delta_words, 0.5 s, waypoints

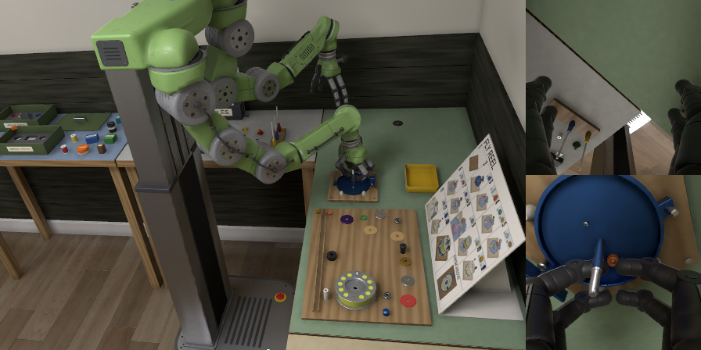R 200 1016 1371, 13 98 16, -78 0 63, 6, tips 18 -12 130, 18 10 130, -18 10 130, -18 -10 130. L 146 862 1670, 0 100 0, 54 0 -84, 126, tips 18 74 147, 18 -74 147, -18 -74 147, -18 74 147. Base. Camera 1041, -7 58 81, 99 12 0

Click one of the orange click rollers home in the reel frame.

R down 2 tipaway 0 open 9t500496500i500505501m500505500r500494500 L down 1 B501500499
